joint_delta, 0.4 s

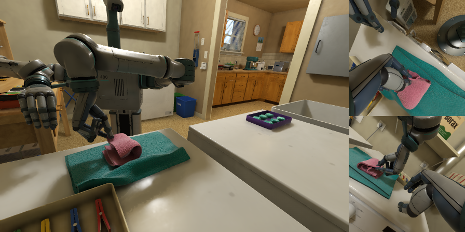R joints 114 69 74 135 39 44 -134, 506 -60 88, 39 26 -88, 73 49 47, 36, tips 15 22 122, 21 73 123, 4 73 123, -13 74 120, -28 75 108. L joints 104 29 89 87 -43 -122 28, 522 98 63, -10 65 -75, -30 70 65, 0, tips 13 -45 122, 21 -53 121, 6 -39 80, -8 -29 64, -17 -31 57. Torso joints 663. Camera 936 249 284, -93 8 -35, 6 100 5

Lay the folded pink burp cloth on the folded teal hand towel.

R500500500500500500500501t500499500i500500500m500500500l500499500 L500500500501499500500509t503521500i496483503m500502506r499499510l500500509
